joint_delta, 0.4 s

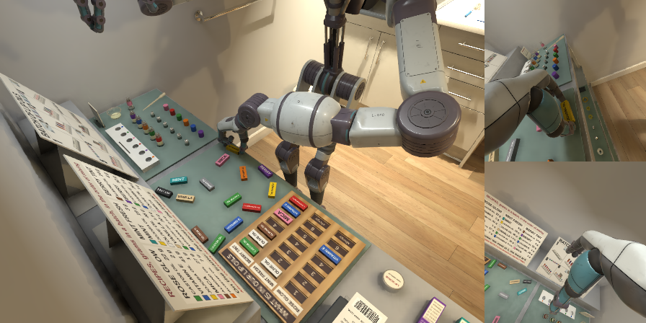R joints 90 32 -43 107 53 -113 50, 696 -121 547, 0 0 -100, 100 0 0, 119, tips 21 -13 152, 30 130 154, 6 130 155. L joints 76 40 -97 116 60 -41 1, 474 -46 31, 0 0 -100, -18 98 0, 35, tips 21 -20 153, 21 -95 155, 9 -55 92. Torso joints 545. Camera 1001 579 782, -47 -52 -71, -71 70 -4

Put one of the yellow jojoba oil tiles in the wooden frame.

R500500500501500500500500 L514507508516514486503483t501485498i502515498m500500493
